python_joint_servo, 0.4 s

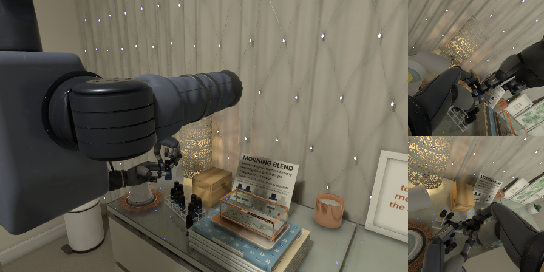R joints 92 0 -105 103 65 -104 140, 446 42 203, 1 0 -100, 81 -59 1, 12, tips 20 32 124, 25 60 126, 6 58 124, -10 43 56, -22 42 51. L joints 49 47 -110 119 118 63 23, 443 48 172, 44 -90 -7, -90 -44 -1, 18, tips 16 -30 124, 24 -64 125, 5 -62 125, -10 -41 57, -22 -41 52. Torso joints 753. Base. Camera -145 -527 545, 78 55 -28, 57 -82 -1
right.servo_j([1.611, -0.005, -1.825, 1.797, 1.130, -1.815, 2.436])
right.gripper.move(0.012)
right.move_thumb(0.020, 0.032, 0.124)
right.move_index(0.025, 0.060, 0.126)
right.move_middle(0.006, 0.058, 0.124)
right.move_ring(-0.010, 0.043, 0.056)
right.move_little(-0.022, 0.042, 0.051)
left.servo_j([0.863, 0.826, -1.914, 2.080, 2.058, 1.107, 0.394])
left.gripper.move(0.018)
left.move_thumb(0.016, -0.030, 0.124)
left.move_index(0.024, -0.064, 0.125)
left.move_middle(0.005, -0.062, 0.125)
left.move_ring(-0.010, -0.041, 0.057)
left.move_little(-0.022, -0.041, 0.052)
torso.move(0.753)
base.move(0.000, 0.000, 0.000)

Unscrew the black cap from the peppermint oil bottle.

right.servo_j([1.651, 0.063, -1.864, 1.912, 1.023, -1.672, 2.251])
right.gripper.move(0.000)
right.move_thumb(0.018, 0.069, 0.105)
right.move_index(0.020, 0.038, 0.116)
right.move_middle(0.005, 0.044, 0.117)
right.move_ring(-0.011, 0.043, 0.056)
right.move_little(-0.021, 0.041, 0.051)
left.servo_j([0.865, 0.828, -1.915, 2.085, 2.058, 1.104, 0.392])
left.gripper.move(0.003)
left.move_thumb(0.019, -0.064, 0.109)
left.move_index(0.021, -0.045, 0.118)
left.move_middle(0.005, -0.047, 0.118)
left.move_ring(-0.011, -0.043, 0.055)
left.move_little(-0.021, -0.041, 0.052)
torso.move(0.752)
